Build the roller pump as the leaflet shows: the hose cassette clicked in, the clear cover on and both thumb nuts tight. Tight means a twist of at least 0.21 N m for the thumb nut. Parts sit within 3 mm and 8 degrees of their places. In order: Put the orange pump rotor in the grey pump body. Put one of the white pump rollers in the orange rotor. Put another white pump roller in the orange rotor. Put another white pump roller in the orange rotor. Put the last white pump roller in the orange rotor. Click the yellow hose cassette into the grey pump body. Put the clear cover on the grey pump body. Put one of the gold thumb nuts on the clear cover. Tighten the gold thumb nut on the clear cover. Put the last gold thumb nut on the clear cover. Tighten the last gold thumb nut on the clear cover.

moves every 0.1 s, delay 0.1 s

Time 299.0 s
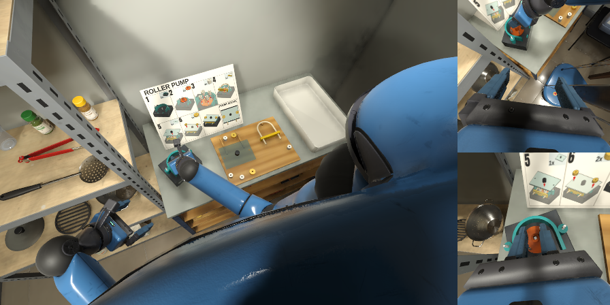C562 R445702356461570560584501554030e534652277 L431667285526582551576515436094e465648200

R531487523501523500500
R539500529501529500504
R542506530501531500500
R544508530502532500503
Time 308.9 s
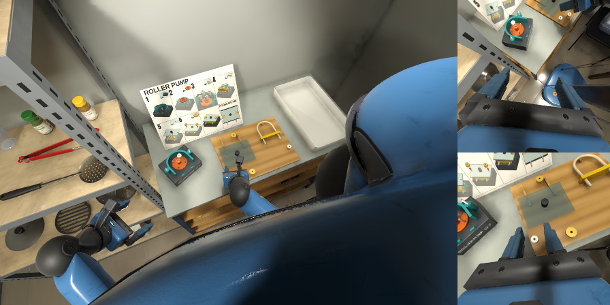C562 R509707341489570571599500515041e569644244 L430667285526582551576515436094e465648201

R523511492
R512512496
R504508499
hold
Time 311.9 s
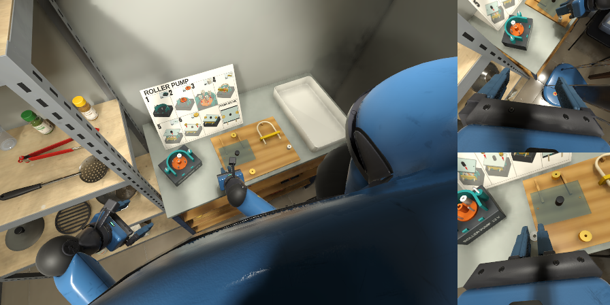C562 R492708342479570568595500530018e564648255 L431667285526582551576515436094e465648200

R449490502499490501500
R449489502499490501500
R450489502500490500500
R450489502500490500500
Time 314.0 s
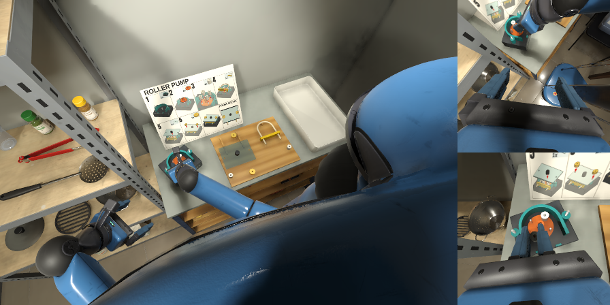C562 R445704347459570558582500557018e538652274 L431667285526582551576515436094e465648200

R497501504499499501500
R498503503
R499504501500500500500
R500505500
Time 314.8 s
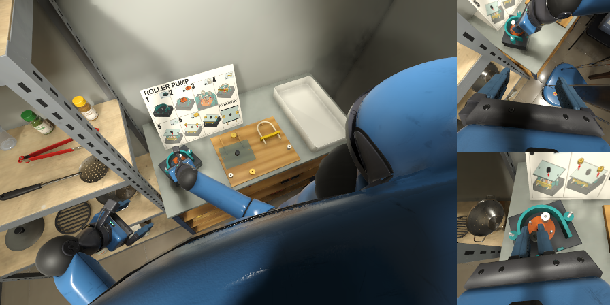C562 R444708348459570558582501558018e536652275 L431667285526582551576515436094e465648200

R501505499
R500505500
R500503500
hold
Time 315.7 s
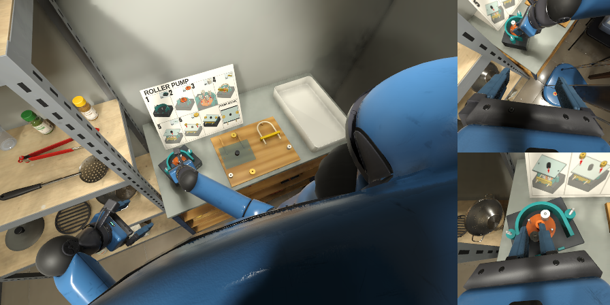C562 R444710348459570558582500558032e536652275 L431667285526582551576515436094e465648200

hold
R500500500
hold
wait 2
R500494500
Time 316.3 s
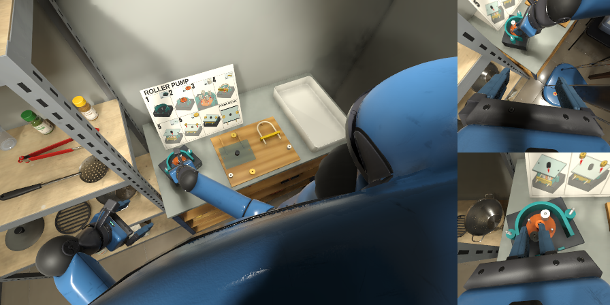C562 R444710348459570558582501558022e536652275 L431667285526582551576515436094e465648200

R500489500
R501487500499502501500
R503487500496506505505
R509490499489518515500
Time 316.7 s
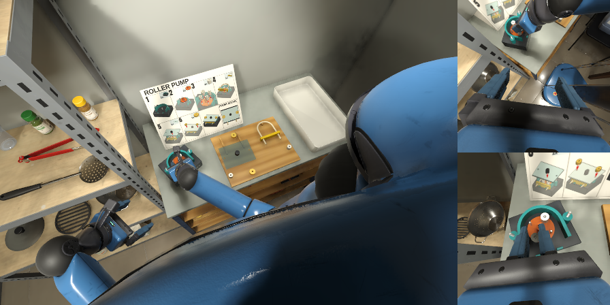C562 R444705348459570558584505554022e537652274 L431667285526582551576515436094e465648200

R515495498482531525503
R517498498479536529500
R517499498479537530504
R517500498479537530500
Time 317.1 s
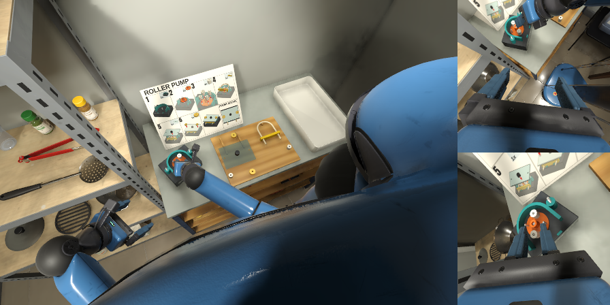C562 R451703347459570558586551499027e543652271 L431667285526582551576515436094e465648200

R517500498479537530500
R517501498479537530503
R516501498478537530504
R517501498478537530500
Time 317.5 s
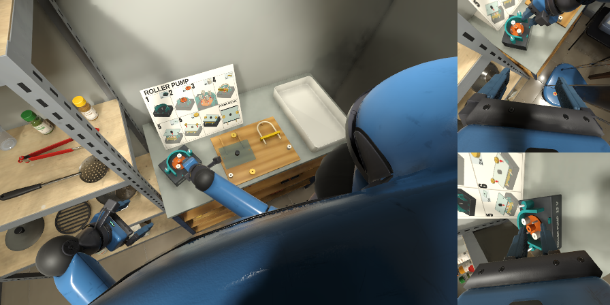C562 R459703346459570558538571440029e549652267 L431667285526582551576515436094e465648200

R518502498479537530500
R517501498479537530500
R517501498478537530503
R517501498478537531500
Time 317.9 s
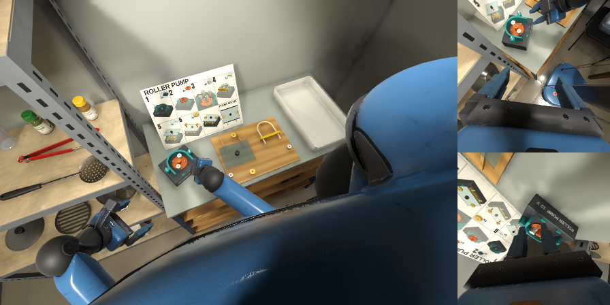C562 R467704345459571558466547418032e553651263 L431667285526582551576515436094e465648200

R517502498479537530500
R517502498479537530500
R517501498478537530503
R517501498478537530500
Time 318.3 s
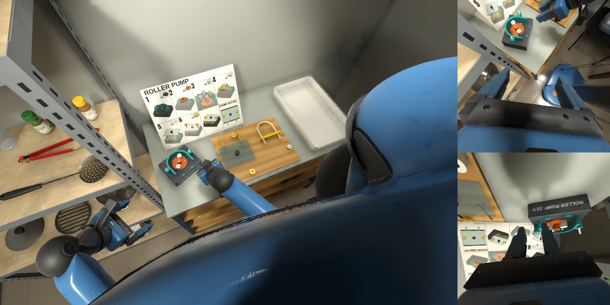C562 R475705344459571557415494447035e557650258 L431667285526582551576515436094e465648200

R517501498479537530500
R517501498479537530500
R517501498479537530500
R517502498479537530500
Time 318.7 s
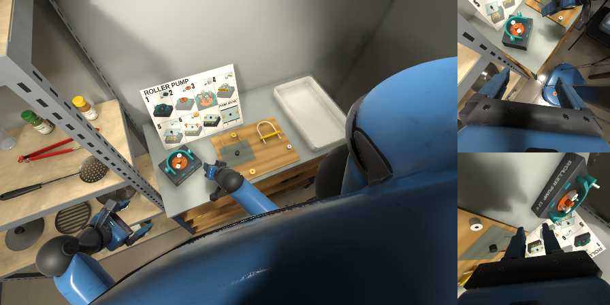C562 R482705343459571558417445509035e560648253 L431667285526582551576515436094e465648200

R517501498479537531504
R517501498478537531500
R517501498478537530505
R517502498478537530500
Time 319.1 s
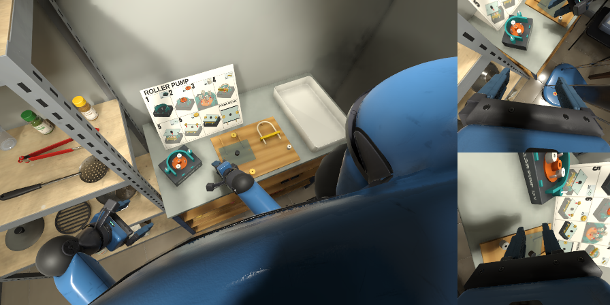C562 R490706342459571557471430565040e561647246 L431667285526582551576515436094e465648200

R517502498479537530500
R517503498479537530500
R517503498478537530503
R517505498479537530500
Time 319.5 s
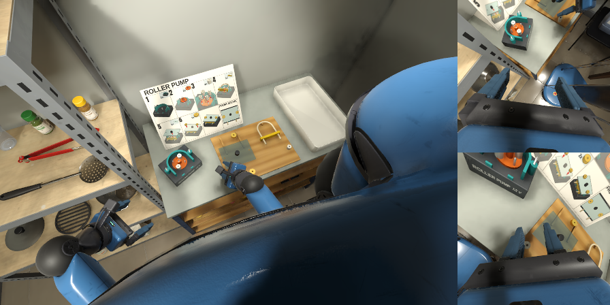C562 R497707342459571557543460581043e559645240 L431667285526582551576515436094e465648200

R516507498480535528500
R513509499485526521500
R508510499490517514500
R504507499495508507500
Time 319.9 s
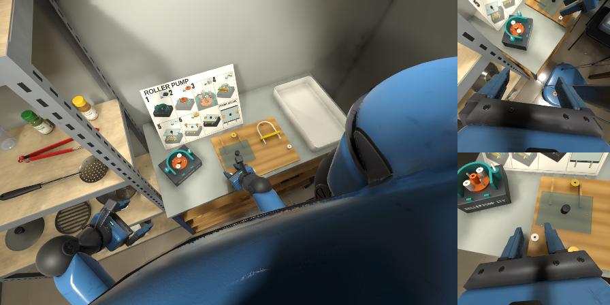C562 R503711341459570558581499559043e556644237 L431667285526582551576515436094e465648201

hold
hold
hold
R498506501500496500497
R496512502500492500492
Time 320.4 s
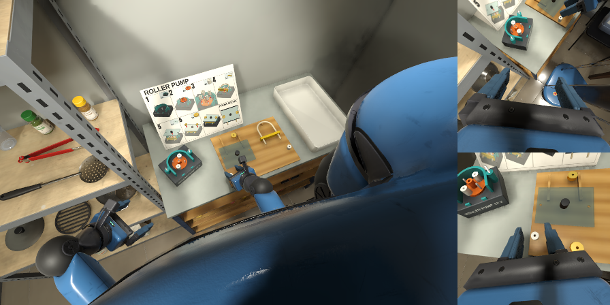C562 R503712341458570557581501559043e555644237 L431667285526582551576515436094e465648201

R495514503500491499500
R496515502500492499488
R498514501500495500500
R499511500
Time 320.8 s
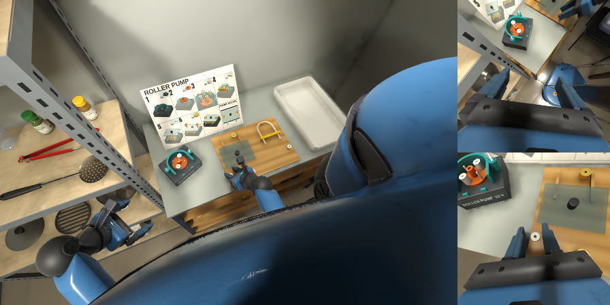C562 R501719342452571552573500568031e551646241 L431667285526582551576515436094e465648200

R500505500
hold
hold
R500500500500500500469
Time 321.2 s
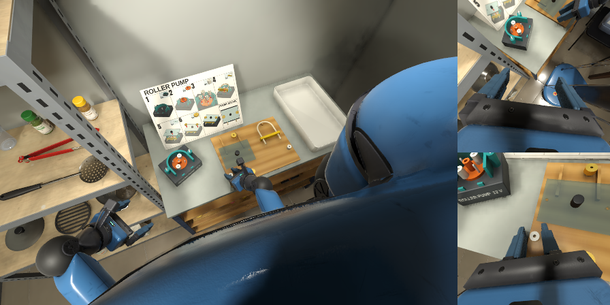C562 R501721342451570552573500569031e551647242 L431667285526582551576515436094e465648201

hold
hold
hold
hold
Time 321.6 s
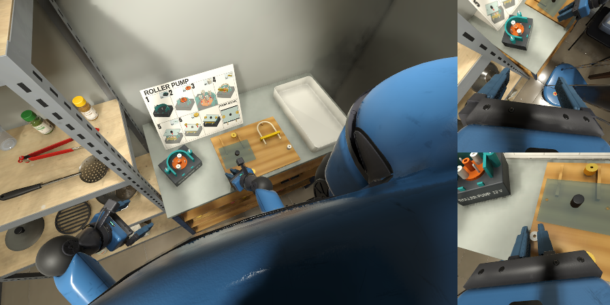C562 R501721342451570552573500569018e551647242 L431667285526582551576515436094e465648200

hold
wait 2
R500487500
R497474500500498500500
R483472503500493500500
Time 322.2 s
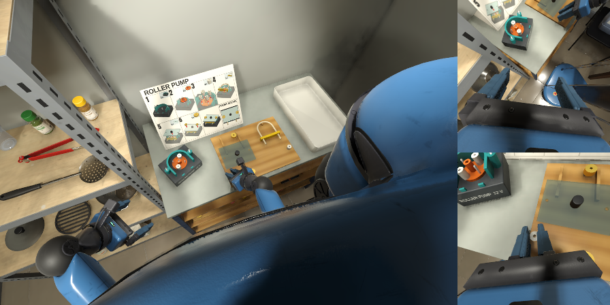C562 R501717342451570551572500569018e551646240 L431667285526582551576515436094e465648200

R468477506500488500500
R459483508500485500500
R456488509500483501500
R455491509500482501500
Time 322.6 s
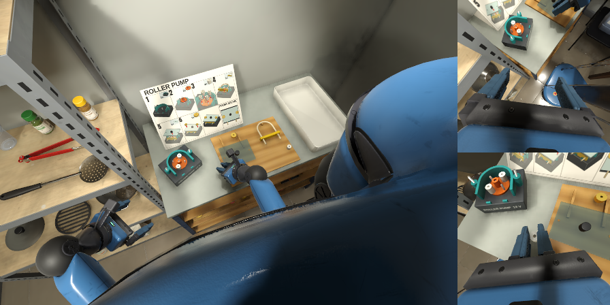C562 R487708345443570542558500581018e551649251 L431667285526582551576515436094e465648201

R455491508500482500500
R455491507500482500500
R455491507499482500500
R455491508499482501500
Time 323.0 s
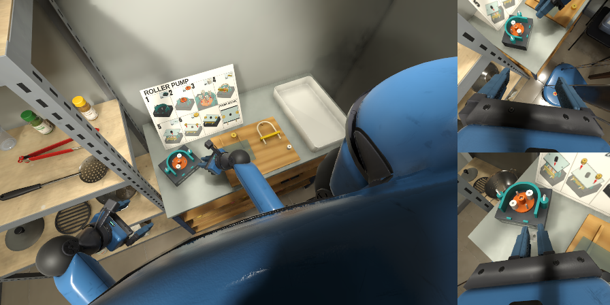C562 R467704348433570524534500594018e544652268 L431667285526582551576515436094e465648200

R456491508500482501500
R458494508500483500500
R463497507500485500500
R474503504500490500500
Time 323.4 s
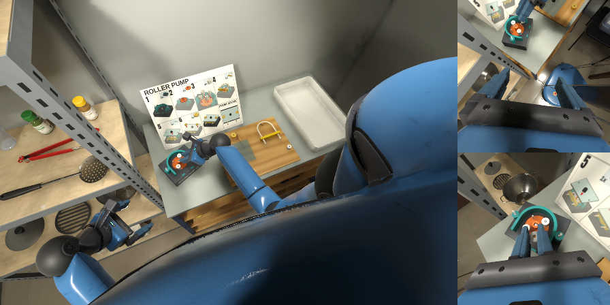C562 R447701352429570506508500600018e533651285 L431667285526582551576515436094e465648200

R486508502500494500500
R495506500
hold
R501500500
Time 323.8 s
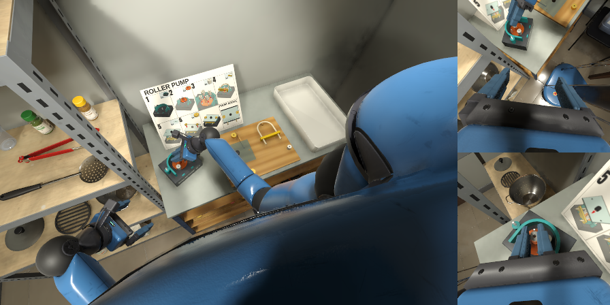C562 R442703353429570500500500600018e530650289 L431667285526582551576515436094e465648200

hold
hold
R498500500
R495501500
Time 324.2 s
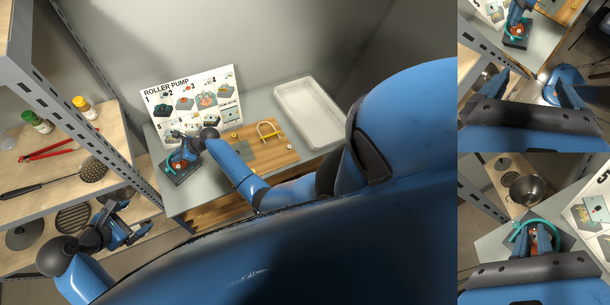C562 R441703353429570500500500600018e529650289 L431667285526582551576515436094e465648200

R494501500
R495500500
R495500500
R495500500
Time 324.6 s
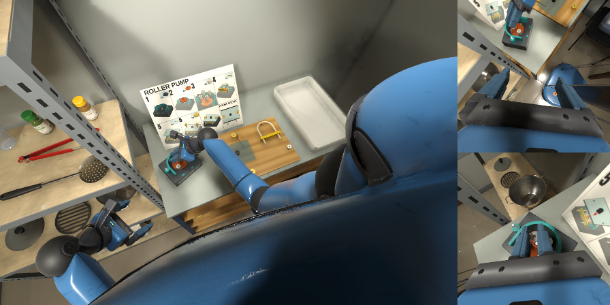C562 R439704353429570500500500600018e528649290 L431667285526582551576515436094e465648200

R495500499
R495501499
R496502500
R497503500
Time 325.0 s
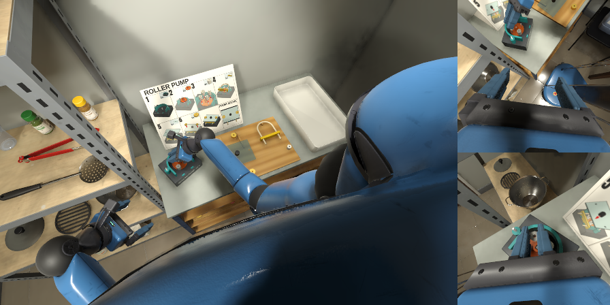C562 R437704353429570500500500600018e527649291 L431667285526582551576515436094e465648200

R498504500
R499505500
R500505500
R500505500
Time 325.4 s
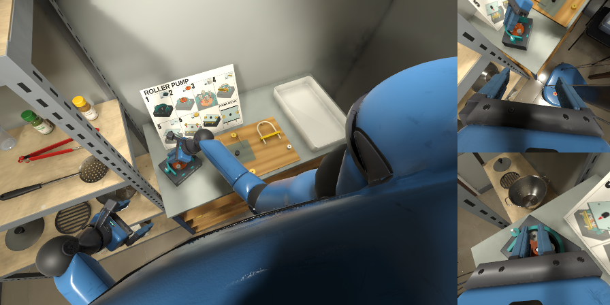C562 R436706353429570500500500600018e526649291 L431667285526582551576515436094e465648200

R500505500
R500505500
R501505500
R501504500
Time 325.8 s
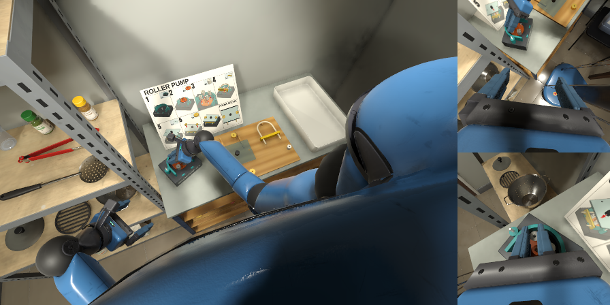C562 R436709353429570500500500600018e526649292 L431667285526582551576515436094e465648200

R500502500
hold
hold
R500500500500500500514
R500500500500500500504
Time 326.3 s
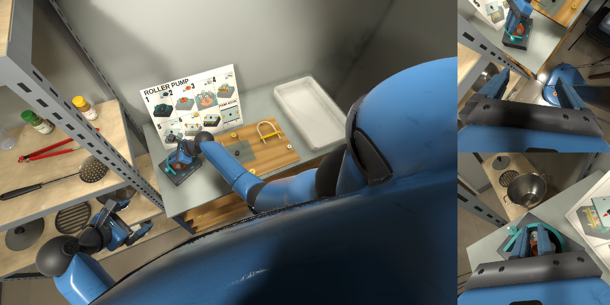C562 R436710353429570500500500600018e526649292 L431667285526582551576515436094e465648200

hold
hold
hold
hold
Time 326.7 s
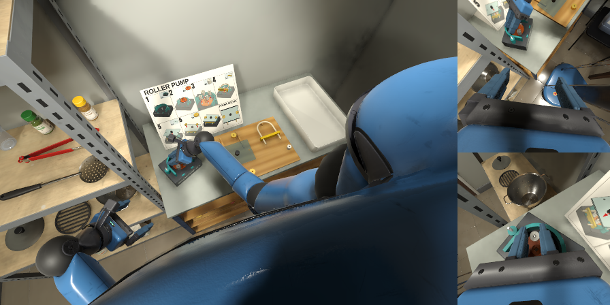C562 R436710353429570500500500600022e526649292 L431667285526582551576515436094e465648200

hold
hold
R501488500
R503477501500501500503
R516477505500505500500
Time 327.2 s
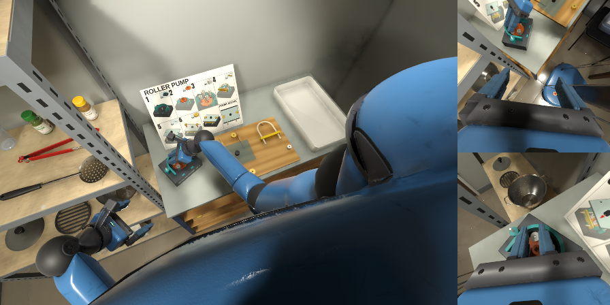C562 R437705353429570500501500600022e527649291 L431667285526582551576515436094e465648200

R531483510500510500507
R542492514500513500500
R547499517500514500504
R550502518500515500500
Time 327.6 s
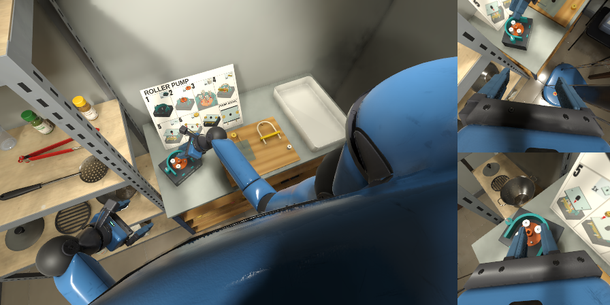C562 R454700359430570513519500598033e535651283 L431667285526582551576515436094e465648201

R550503518500516500503
R550503518500516500500
R550503518500516500503
R551504516500516500500
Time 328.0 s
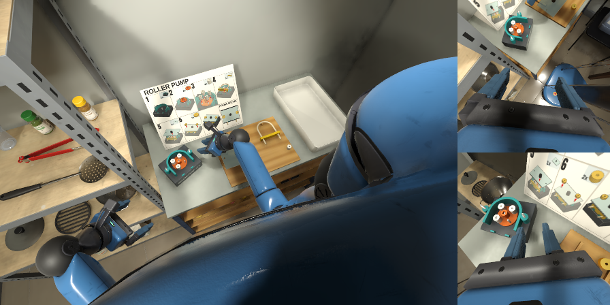C562 R476701367435570530542501591039e541652274 L431667285526582551576515436094e465648200

R552504514500516500500
R553503514501516500500
R553503513501516499504
R553504511500516499500
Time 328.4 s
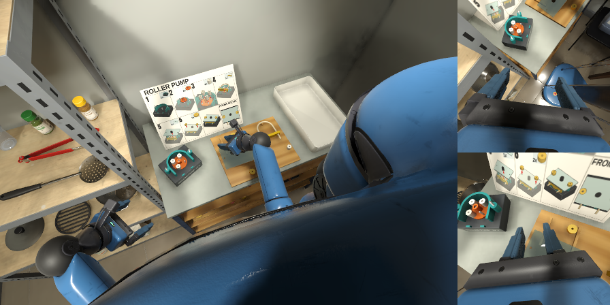C562 R500703373444570545562500578043e542652268 L431667285526582551576515436094e465648200

R553504509500516500500
R554504508500516500500
R554503507500516499500
R554503505500516499500
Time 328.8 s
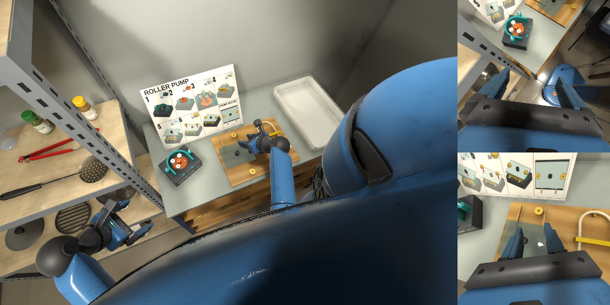C562 R524704376456570557579501561043e541652264 L431667285526582551576515436094e465648200

R555503504500516500504
R555504503500516500500
R555504502500516499500
R555503502500516499500
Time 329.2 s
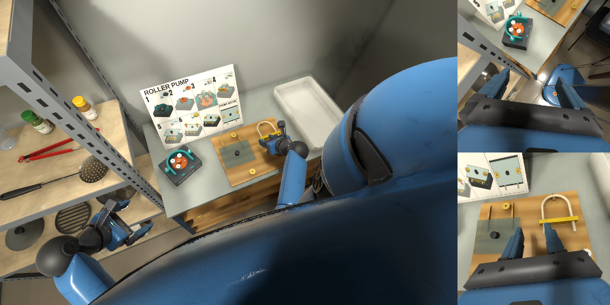C562 R548706377471570565592501540043e539652264 L431667285526582551576515436094e465648200

R554504502500516499503
R550507501500515499497
R544508501500513499500
R530511501500509500500
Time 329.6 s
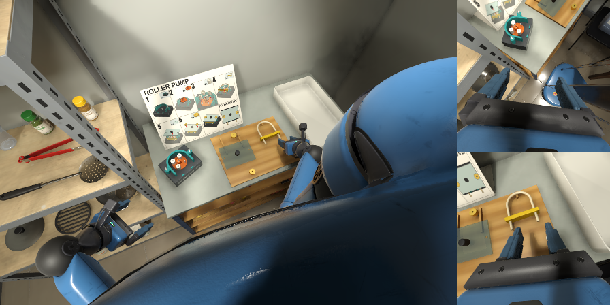C562 R570708377486570570598500519044e539652268 L431667285526582551576515436094e465648200

R516512501500505500500
R506508500
hold
R500500500
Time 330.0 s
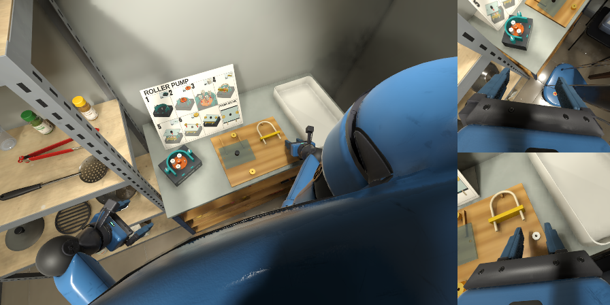C562 R574712377489570571599501515044e540652269 L431667285526582551576515436094e465648200

hold
R500502501500500500493
R500511503
R500520506500500500488
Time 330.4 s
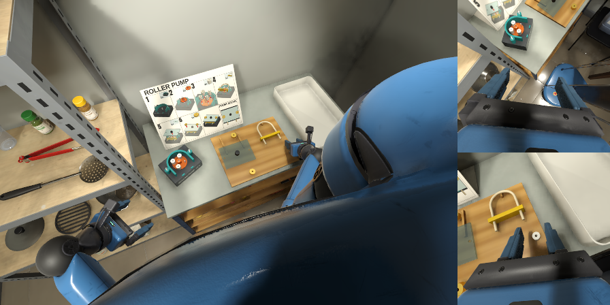C562 R574714378489570571599501515044e541652270 L431667285526582551576515436094e465648201

R499520505
R500515502
R500508500
hold
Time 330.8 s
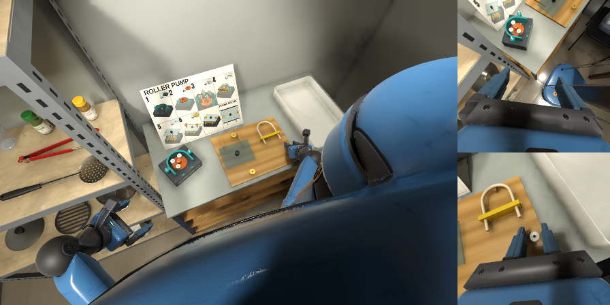C562 R574721379489570571599500515032e542652273 L431667285526582551576515436094e465648200

hold
R500500499500500500468
hold
hold
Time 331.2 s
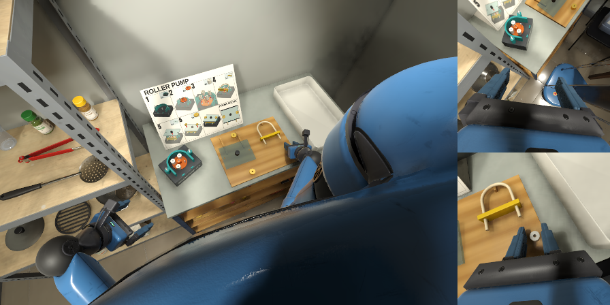C562 R574721379489570571599500515028e542652273 L431667285526582551576515436094e465648201

hold
hold
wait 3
R498487500
R492475500500498500500
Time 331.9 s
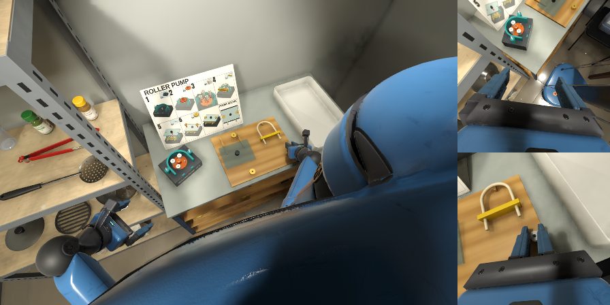C562 R574720379489570571599501515018e542652272 L431667285526582551576515436094e465648200

R474478499500494500500
R456486498500490500500
R447491497500488500500
R446493497501487500500
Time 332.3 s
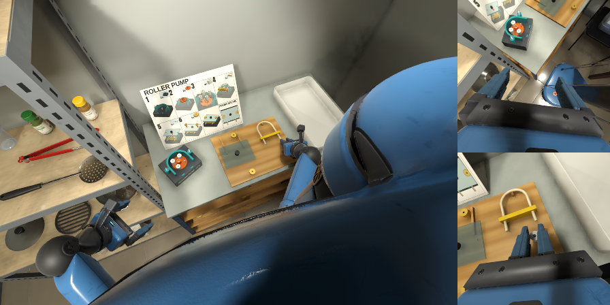C562 R560712379482570569597500525018e539652266 L431667285526582551576515436094e465648201

R445494496501487501500
R445494496500487501500
R445493495500487501500
R445493493500487501500
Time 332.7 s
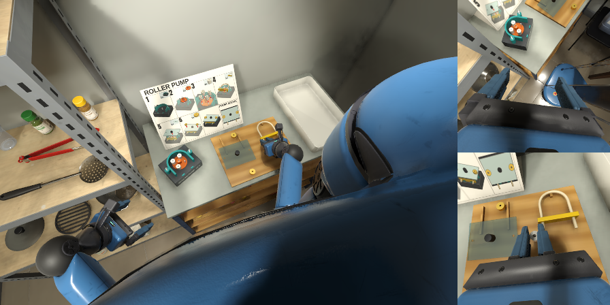C562 R536709377469570565590500543018e540652262 L431667285526582551576515436094e465648200

R445493491500487501500
R445494489500486501500
R446494488500486500500
R446493486500487500500
